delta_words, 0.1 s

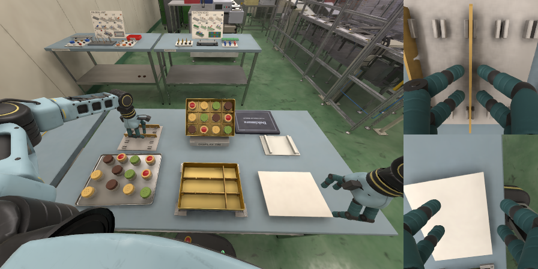R 425 455 114, 0 100 0, -17 0 -98, 70, tips 19 -43 131, 19 43 131, -19 43 131, -19 -43 131. L -329 545 460, 0 100 0, -2 0 -100, 14, tips 19 15 131, 19 -15 131, -19 -15 131, -19 15 131. Base. Head 15 50. Camera 1428, 0 77 64, 100 0 0

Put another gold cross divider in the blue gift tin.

R right 0 close 1t500500499i500500500m500500500r500500500 L right 1 tipaway 0 close 2t500497500i500502500m500503500r500497500 B500500500
